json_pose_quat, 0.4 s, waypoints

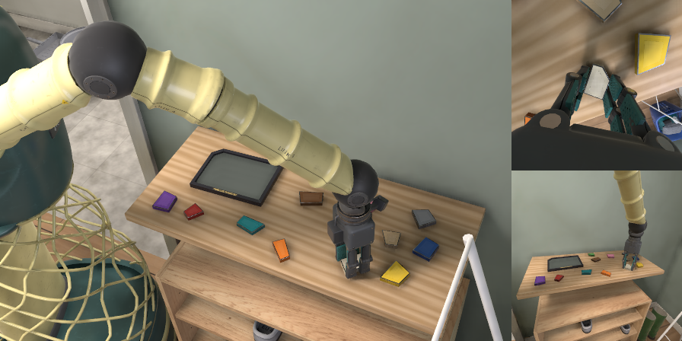R 878 -263 23, 0 0 -100, 40 -92 0, 36. Base. Camera 840 -1040 1076, -12 70 -71, 99 8 -10
{"arm": {"position": [0.878, -0.263, 0.023], "rotation": [0.001, -0.979, -0.206, 0.001], "gripper": 0.036}, "base": [0.000, 0.000, 0.000]}

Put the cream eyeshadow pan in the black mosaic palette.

{"arm": {"position": [0.878, -0.263, 0.033], "rotation": [0.001, -0.976, -0.218, 0.001], "gripper": 0.032}}
